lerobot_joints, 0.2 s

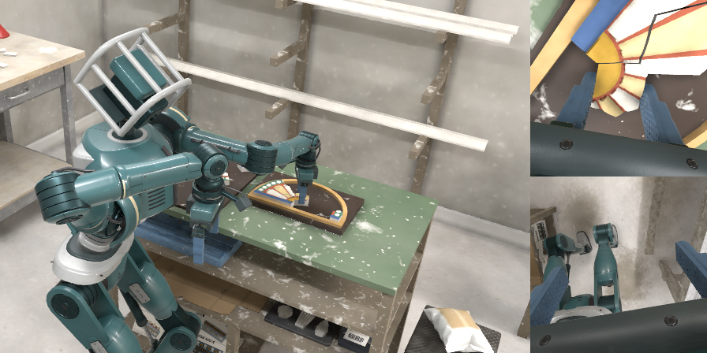R joints -9 128 37 119 -46 90 -135, 321 -265 1137, 0 0 -100, 0 -100 0, 110. L joints 91 -15 103 89 88 78 121, 457 444 867, 0 0 -100, -26 97 0, 45. Torso joints 359. Base. Camera 609 -1355 1965, -13 86 -50, 98 20 8
{"right_j1.pos": -9.4, "right_j2.pos": 127.9, "right_j3.pos": 37.2, "right_j4.pos": 118.7, "right_j5.pos": -45.9, "right_j6.pos": 90.3, "right_j7.pos": -135.1, "right_grip.pos": 100, "left_j1.pos": 91.4, "left_j2.pos": -14.8, "left_j3.pos": 102.7, "left_j4.pos": 88.8, "left_j5.pos": 88.5, "left_j6.pos": 77.7, "left_j7.pos": 121.2, "left_grip.pos": 41, "t1.pos": 359.3, "forward.pos": 0.0, "left.pos": 0.0, "turn_left.pos": 0.0}

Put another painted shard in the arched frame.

{"right_j1.pos": -9.5, "right_j2.pos": 128.0, "right_j3.pos": 37.3, "right_j4.pos": 118.7, "right_j5.pos": -45.9, "right_j6.pos": 90.3, "right_j7.pos": -135.1, "right_grip.pos": 100, "left_j1.pos": 91.4, "left_j2.pos": -14.8, "left_j3.pos": 102.7, "left_j4.pos": 88.8, "left_j5.pos": 88.5, "left_j6.pos": 77.6, "left_j7.pos": 121.1, "left_grip.pos": 54, "t1.pos": 359.2, "forward.pos": 0.1, "left.pos": -0.1, "turn_left.pos": 0.0}
